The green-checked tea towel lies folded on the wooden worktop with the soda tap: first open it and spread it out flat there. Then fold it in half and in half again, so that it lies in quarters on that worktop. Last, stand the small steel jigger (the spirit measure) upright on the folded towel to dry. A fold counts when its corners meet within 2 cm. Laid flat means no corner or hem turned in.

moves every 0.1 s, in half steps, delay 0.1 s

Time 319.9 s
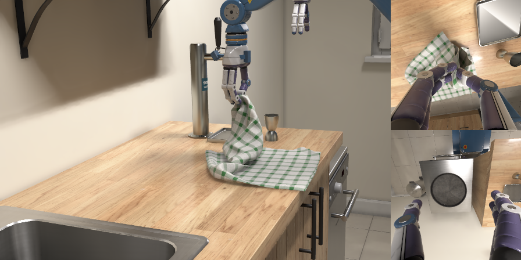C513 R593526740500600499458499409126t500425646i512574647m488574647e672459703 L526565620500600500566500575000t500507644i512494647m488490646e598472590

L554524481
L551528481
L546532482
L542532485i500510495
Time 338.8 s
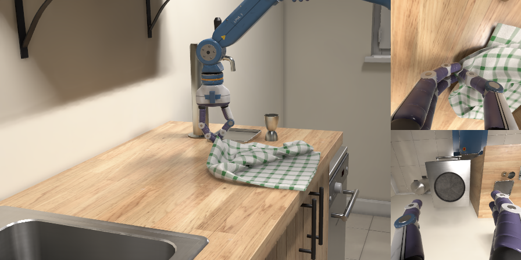C513 R593499740500600499458499409126t500425646i512574647m488574647e672431703 L507589612500600500600500492000t500514644i512500645m488500646e574480594

hold
L510486478502508501500
L515474460503518502500
L521462444508528503500
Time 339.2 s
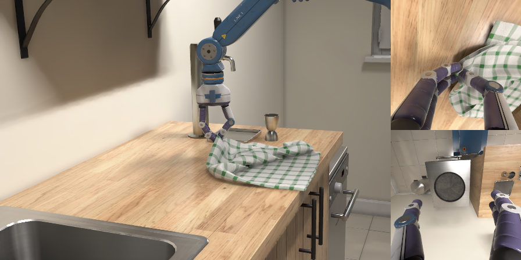C513 R593499740500600499458499409126t500425646i512574647m488574647e672431703 L508588611500600501599500488000t500514644i512500645m488500646e575479593

L524458436508534503500
L524458432509534504500
L525460435511536502500
L525462437509536501500
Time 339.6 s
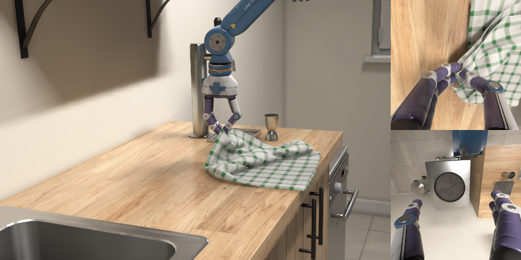C513 R593499740500600499458499409126t500425646i512574647m488574647e672431703 L512580599498600509593505464000t500514644i512500645m488500646e579471578

L526468440509534501500i500516491
L525470442512534501500
L526472443512534501500
L526470443511536502500
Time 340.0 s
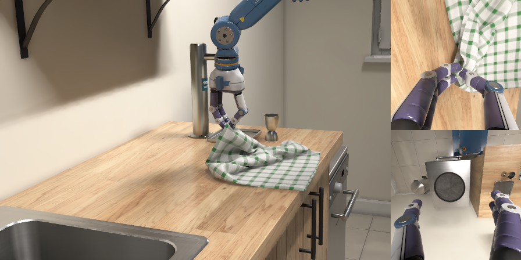C513 R593499740500600499458499409126t500425646i512574647m488574647e672431703 L516574589500598518580511442000t500514644i512500645m488501646e584469561

L528472444511536502500
L531476446513534502500
L533482447516532501500
L536492450519532501500
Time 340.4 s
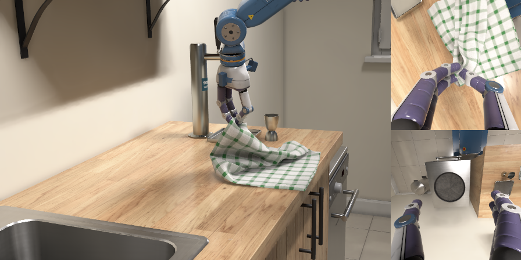C513 R593499740500600499458499409126t500425646i512574647m488574647e672431703 L520569579504596528562520424000t500514644i512500645m488501646e590472546

L539500454521528502500
L543508454525528502500
L543512457525526502500
L543512457525526502500
